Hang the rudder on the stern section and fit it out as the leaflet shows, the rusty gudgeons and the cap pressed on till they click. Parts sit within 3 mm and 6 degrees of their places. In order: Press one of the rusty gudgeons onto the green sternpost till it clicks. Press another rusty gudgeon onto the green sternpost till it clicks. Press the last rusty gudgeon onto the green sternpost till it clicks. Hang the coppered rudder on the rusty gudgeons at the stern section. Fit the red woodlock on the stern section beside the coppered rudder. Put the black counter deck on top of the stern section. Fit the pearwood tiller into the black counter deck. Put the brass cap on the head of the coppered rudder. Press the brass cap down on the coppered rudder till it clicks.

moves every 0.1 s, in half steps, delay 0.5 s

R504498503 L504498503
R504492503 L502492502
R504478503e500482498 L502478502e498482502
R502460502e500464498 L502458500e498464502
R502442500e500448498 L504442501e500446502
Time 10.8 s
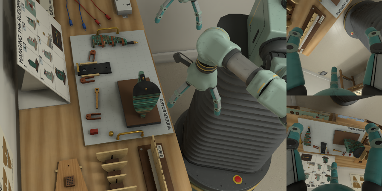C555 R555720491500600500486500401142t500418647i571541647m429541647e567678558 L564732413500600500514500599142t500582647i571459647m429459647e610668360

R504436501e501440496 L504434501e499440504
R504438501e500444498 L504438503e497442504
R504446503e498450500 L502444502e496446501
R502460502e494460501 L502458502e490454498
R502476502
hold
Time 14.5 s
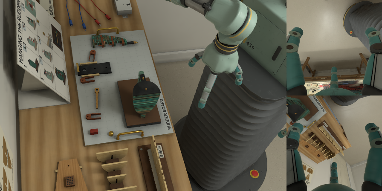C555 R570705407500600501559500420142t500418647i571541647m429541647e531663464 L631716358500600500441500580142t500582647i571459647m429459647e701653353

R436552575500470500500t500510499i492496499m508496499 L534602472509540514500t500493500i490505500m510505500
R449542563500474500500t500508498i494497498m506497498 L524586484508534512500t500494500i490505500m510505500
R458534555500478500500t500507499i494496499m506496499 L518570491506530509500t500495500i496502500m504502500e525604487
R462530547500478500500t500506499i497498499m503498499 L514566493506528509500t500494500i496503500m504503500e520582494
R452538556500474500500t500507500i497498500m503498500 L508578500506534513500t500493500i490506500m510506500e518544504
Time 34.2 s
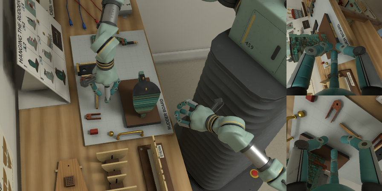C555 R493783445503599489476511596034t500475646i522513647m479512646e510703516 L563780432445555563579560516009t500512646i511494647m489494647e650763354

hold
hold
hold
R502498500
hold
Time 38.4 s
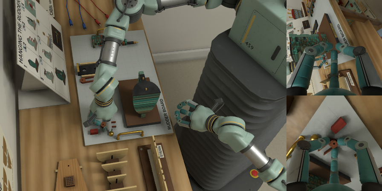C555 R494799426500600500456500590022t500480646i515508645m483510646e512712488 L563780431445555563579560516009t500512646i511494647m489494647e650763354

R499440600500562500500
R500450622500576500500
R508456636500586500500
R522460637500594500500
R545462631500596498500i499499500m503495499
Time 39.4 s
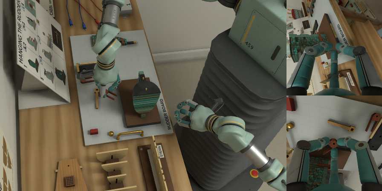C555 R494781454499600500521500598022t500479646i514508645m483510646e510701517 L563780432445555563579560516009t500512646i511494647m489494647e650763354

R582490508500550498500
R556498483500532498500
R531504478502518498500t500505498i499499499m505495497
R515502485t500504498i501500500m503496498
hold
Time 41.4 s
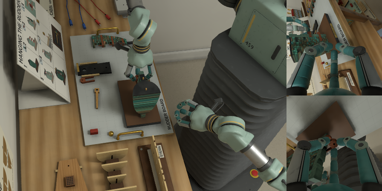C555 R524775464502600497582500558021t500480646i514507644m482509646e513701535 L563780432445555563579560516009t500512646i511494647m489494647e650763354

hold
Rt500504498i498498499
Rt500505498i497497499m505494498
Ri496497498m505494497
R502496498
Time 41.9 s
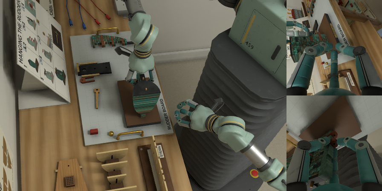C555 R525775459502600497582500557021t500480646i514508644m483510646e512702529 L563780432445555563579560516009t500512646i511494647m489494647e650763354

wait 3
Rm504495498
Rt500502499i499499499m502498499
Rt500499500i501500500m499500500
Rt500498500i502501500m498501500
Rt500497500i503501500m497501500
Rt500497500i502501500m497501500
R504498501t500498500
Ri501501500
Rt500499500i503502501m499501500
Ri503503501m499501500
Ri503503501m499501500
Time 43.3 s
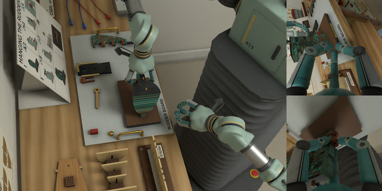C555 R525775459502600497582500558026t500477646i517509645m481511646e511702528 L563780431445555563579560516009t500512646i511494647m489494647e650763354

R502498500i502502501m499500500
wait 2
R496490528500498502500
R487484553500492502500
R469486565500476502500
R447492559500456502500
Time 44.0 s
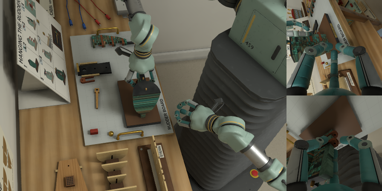C555 R525775459502600497582500558033t500475646i521512645m479513646e512702528 L563780432445555563579560516009t500512646i511494647m489494647e650763354

R424502546502432502500
R406510534502414502500
R395514524501404504500
R395518518501398504500m501500500
R398518512501398504500m500500501
R400518511501396504500m500500501
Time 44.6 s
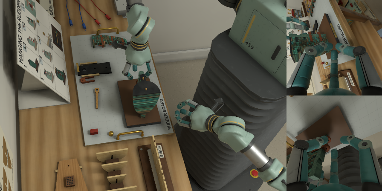C555 R520773467501600497575501567034t500475646i521512646m478512646e514700538 L563780432445555563579560516009t500512646i511494647m489494647e650763354

R400522509501396504500m499500500
R398526508501396504500
R397534506501398504500
R399544506501402504500
R420552504500420502500
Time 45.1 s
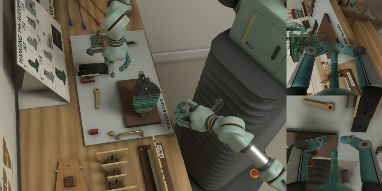C555 R499777472501600498518501598033t500475646i521512646m479513647e515699540 L563780432445555563579560516009t500512646i511494647m489494647e650763354

R446556504500440502500m501500500
R473540503500464502500
hold
hold
hold
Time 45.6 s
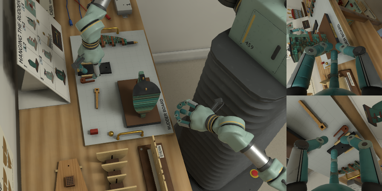C555 R478784474500600500448501586034t500475646i521512646m478513647e512700531 L563780432445555563579560516009t500512646i511494647m489494647e650763354

hold
hold
R503516496
R504532493
R507534487
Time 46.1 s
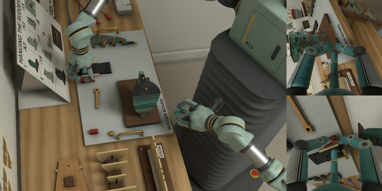C555 R470791474500600500427500569033t500475646i521512646m479513647e511705526 L563780432445555563579560516009t500512646i511494647m489494647e650763354

R507524483
R510514482
R510514480
R509514484
Rm502495500
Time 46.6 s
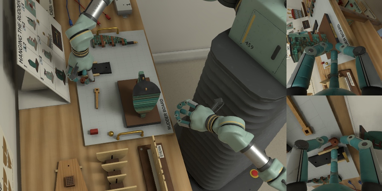C555 R470795474500600500427500568033t500475646i521512646m479512647e511706525 L563780432445555563579560516009t500512646i511494647m489494647e650763354

Rm504493500
Rm505491500
Rm505490500
Rm506489500
R506508499m507488500
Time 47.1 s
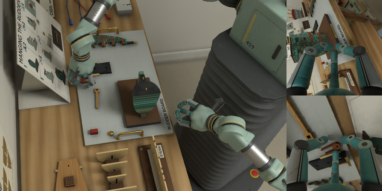C555 R471796471500600501427499569037t500475646i521512646m476519646e510708522 L563780432445555563579560516009t500512646i511494647m489494647e650763354

R505496505m507487499e500496508
R503488517499500494500m506487499e501490506
R498478530503500484500m503491499
R496474542508500471500m500499500
R495478548513500458500m497506501
R497484538511500457500m497507501
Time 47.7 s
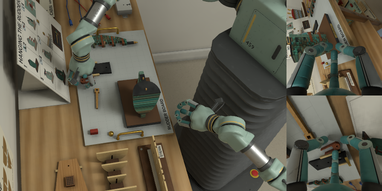C555 R471796471500600501427499568035t500475646i521512646m478515647e510708521 L563780432445555563579560516009t500512646i511494647m489494647e650763354

hold
Rm498503500
hold
hold
hold
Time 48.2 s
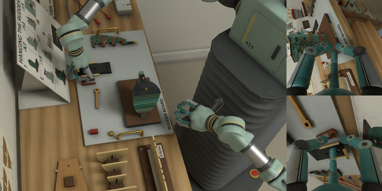C555 R471794478517598507428508569031t500475646i521512646m480508647e510706519 L563780432445555563579560516009t500512646i511494647m489494647e650762354

R504496501
hold
R507498495500502500500
R511502488500506500500
R514508482500508500500
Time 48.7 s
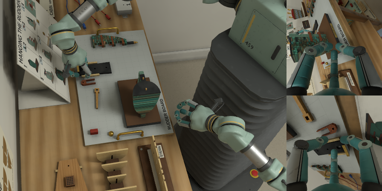C555 R470793480526596508429514569034t500475646i521512646m478513647e510708512 L563780432445555563579560516009t500512646i511494647m489494647e650762354

R511516486
R508516491
R505510497
R507504493500492500500
R511500488500476500500
R514498482500458500500
R514496480502444500500
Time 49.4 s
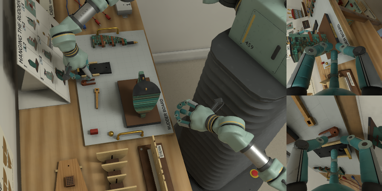C555 R472794478526596507431514571034t500475646i521512646m478513647e510709511 L563780432445555563579560516009t500512646i511494647m489494647e650762354

R514490482498448508500
R511480488490464518500
R509474487482484531500
R510478482474494538500
R511484478475498534500
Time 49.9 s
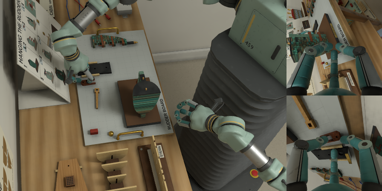C555 R473796476526596510424514563034t500475646i521512646m478513647e510710509 L563780432445555563579560516009t500512646i511494647m489494647e650762354

R510490482484500521500
hold
hold
hold
hold
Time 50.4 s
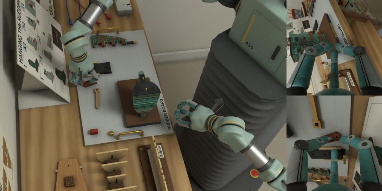C555 R474794473509599508410505543034t500475646i521512646m478513647e510705518 L563780432445555563579560516009t500512646i511494647m489494647e650762354

hold
hold
R502500502500512500500
R499504504500524500500
R497508505500532500500
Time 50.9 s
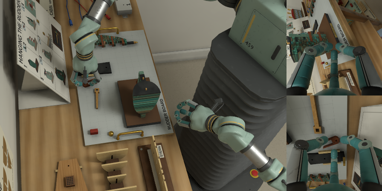C555 R474793470500600500410500543034t500475646i521512646m478513647e511704523 L563780431445555563579560516009t500512646i511494647m489494647e650762354

R497510505500532500500
R499516504500522502500
R502520502500512502500
R502518500
R502512500500502500500
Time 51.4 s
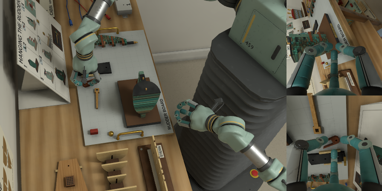C555 R474793470500600500411500545034t500475646i521512646m478513647e511705523 L563780432445555563579560516009t500512646i511494647m489494647e650762354

hold
hold
hold
hold
Rt500507501i497498501m505497500
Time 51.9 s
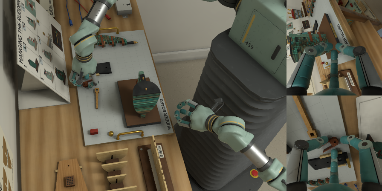C555 R473797471499600500420499560034t500475646i521512646m478513647e511707523 L563780432445555563579560516009t500512646i511494647m489494647e650762354

Rt500509501
Rt500505500i496498500m505497500
Rt500500499i495497500m501500500
Rt500503499i497498499m503498499
Rt500508497i494497497m507495496
Rt500509497i493496496m509494495
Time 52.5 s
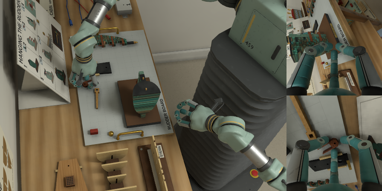C555 R473798471500600500420500560029t500479647i520512647m480511647e511708523 L563780432445555563579560516009t500512646i511494647m489494647e650762354

Rt500506498i496498498m506495497
Ri497498498
hold
R504492501
R506472501500508500500
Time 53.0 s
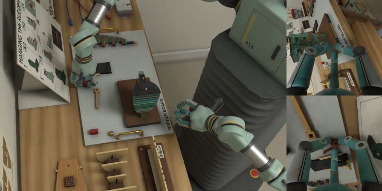C555 R473798471500600500420500560022t500482647i515509646m482511647e511708523 L563780432445555563579560516009t500512646i511494647m489494647e650762354

R514448503500518500500
R534426505500542500500
R558416507500566500500
R577420511500584500500
R587426513500594500500
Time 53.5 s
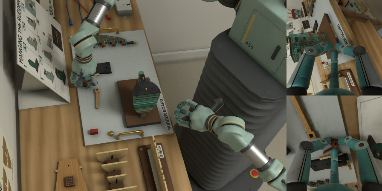C555 R473798471500600500420500560022t500482647i515509646m482511647e511708523 L563780432445555563579560516009t500512646i511494647m489494647e650762354

R591434516500598500500i497497499m507494497
R591440514500602500500t500507497i496497498m508493496
R591444514498602500500t500508497i495496498e517480540
R591446512498602498500m508493496e515484536
R593446512500602498500i495497498
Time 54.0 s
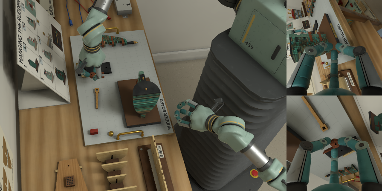C555 R481785472500600500443500582022t500482647i515509645m482511647e512701531 L563780432445555563579560516009t500512646i511494647m489494647e650762354

R596446507500600498500
R600448500500598500500
R600454489500592500500
R582468476500574498500
R558484465500552498500
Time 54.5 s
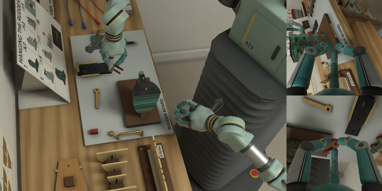C555 R501772476499600499518501598021t500483647i515509646m482511647e516696542 L563780432445555563579560516009t500512646i511494647m489494647e650763354

R533494470500528498500
Rt500506497i497498498m507493496
Ri498498499m506494497
hold
hold
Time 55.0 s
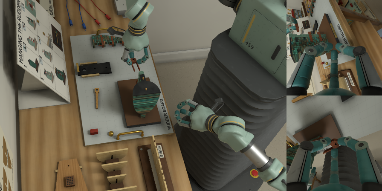C555 R519763474499600500573501569021t500483647i515509646m482511647e517695545 L563780432445555563579560516009t500512646i511494647m489494647e650763354

hold
R503498495496500499500
R504498489492500500500
R507498473492500500500
R511498457
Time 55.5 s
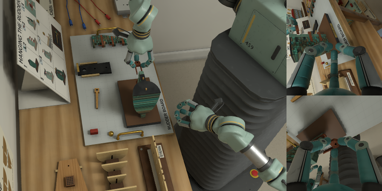C555 R522763471500600500578500562021t500483647i515509646m482511647e516695541 L563780432445555563579560516009t500512646i511494647m489494647e650763354

R513496445
R513498444
R511498455
R508498469
R506498481
R505498487
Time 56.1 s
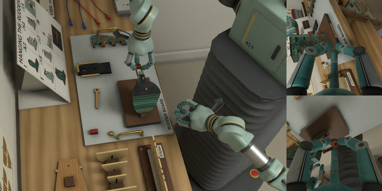C555 R523764468500600496578502562021t500483647i515509646m482511647e515696539 L563780432445555563579560516009t500512646i511494647m489494647e650763354

R504498491
hold
Ri497498499m506492497
Rt500507497i496497498m507491496
Ri494497498m508491495
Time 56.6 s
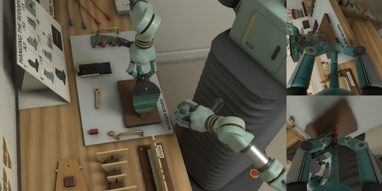C555 R524764459500600496578502562021t500483647i515509646m482511647e512696530 L563780431445555563579560516009t500512646i511494647m489494647e650763354

hold
R502496498
Ri495497498m507491496
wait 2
R502498498t500504498i497498498m504494497
Rt500501500i499500500m501499500
Rt500499500i501501500m499501500
Rt500497500i502501500m498501500
Rt500496500i503502500m497501500
Rt500494500i505502500m495502500
Rt500495500m496501500
Rm499499500
hold
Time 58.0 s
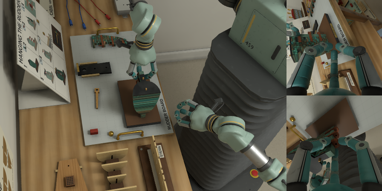C555 R524764458500600496578503562024t500481647i517510646m482513647e512696529 L563780432445555563579560516009t500512646i511494647m489494647e650763354

hold
hold
hold
R498490528m499500500
R493486556t500496500i503502500m496502500
R485490587502500500500i504502500
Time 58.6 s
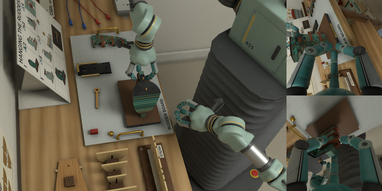C555 R524764458500600496578503562034t500475647i522512646m478513647e512696529 L563780432445555563579560516009t500512646i511494647m489494647e650763354

R479500606504498501500
R474514619506498501500t500494500i506503500m495503500
R473524627508498502500t500496500i503502500m497502500
R472532629508498502500t500492500i507504500m493504500
R470536629508498502500t500497500i503502500m497502500
R471538627510498502500t500492500i507505500m492504500
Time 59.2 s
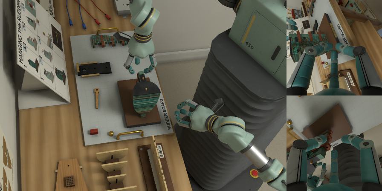C555 R523763467500600496578502562041t500471647i525514646m475514647e514696537 L563780431445555563579560516009t500512646i511494647m489494647e650763354

R471542627510498502500
R471544625510498502500
R473550625510498502500i502501500
R472556621
R474562611508500502500
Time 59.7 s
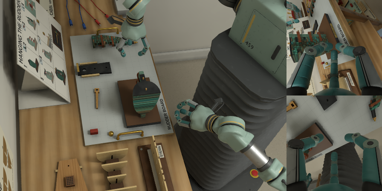C555 R516769493499600501577500564056t500464647i531518646m469518647e525699560 L563780432445555563579560516009t500512646i511494647m489494647e650763354

R481564584508500502500
R489560555
R496542528
hold
hold
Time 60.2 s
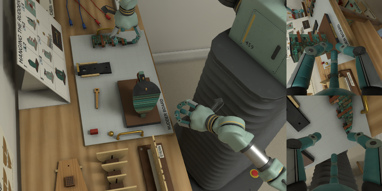C555 R509780519498600506576497564068t500458647i536521646m463521647e539704576 L563780432445555563579560516009t500512646i511494647m489494647e650763354

R502498500
hold
hold
R500512500498496500500t500499500i501500500m499501500
R498528500496494499500
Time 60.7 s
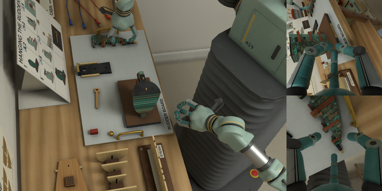C555 R507789529498600510576495564068t500458647i536521646m463521647e543705579 L563780432445555563579560516009t500512646i511494647m489494647e650763354

R498540500
R500540498
R502530498498500500500
R502518498
hold
hold
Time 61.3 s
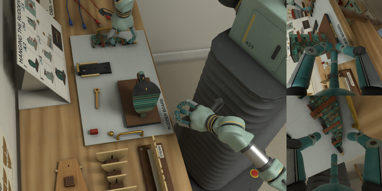C555 R506792529498600508575496566069t500457647i537521646m463521647e542706579 L563780432445555563579560516009t500512646i511494647m489494647e650763354

hold
hold
Rt500509500i493496500m507496500
Rt500502500i497499500m503498500
Rt500507498i492495498m509495498
